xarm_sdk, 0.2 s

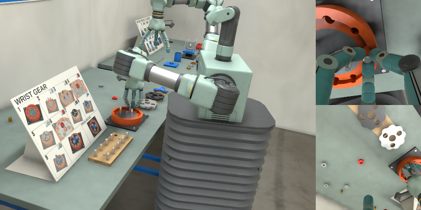R 311 -420 295, 0 0 -100, 0 100 0, 142, tips 0 -82 147, 71 41 147, -71 41 147. L 380 -167 59, 0 0 -100, 6 -100 0, 7, tips 0 11 147, 11 -6 147, -9 -5 146. Base. Camera 262 1250 676, 0 -92 -39, -99 -4 11
right.set_servo_cartesian([311.3, -419.6, 294.6, 179.9, -0.1, -180.0])
right.set_gripper_position(850)
right.move_thumb(0.0, -81.8, 146.7)
right.move_index(70.7, 40.8, 146.7)
right.move_middle(-70.7, 40.8, 146.7)
left.set_servo_cartesian([380.1, -167.0, 58.8, 179.9, 0.1, 3.2])
left.set_gripper_position(41)
left.move_thumb(0.0, 10.8, 146.8)
left.move_index(11.1, -6.5, 146.9)
left.move_middle(-9.1, -5.4, 146.4)
base.move(0.0, 0.0, 0.0)

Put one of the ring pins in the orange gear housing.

right.set_servo_cartesian([311.3, -419.5, 294.6, 179.8, -0.1, -180.0])
left.set_servo_cartesian([379.5, -167.2, 58.5, 179.9, 0.1, 3.2])
left.set_gripper_position(37)
left.move_thumb(0.0, 11.8, 146.8)
left.move_index(12.2, -6.5, 147.0)
left.move_middle(-10.2, -5.5, 146.5)
base.move(0.0, -0.1, 0.0)
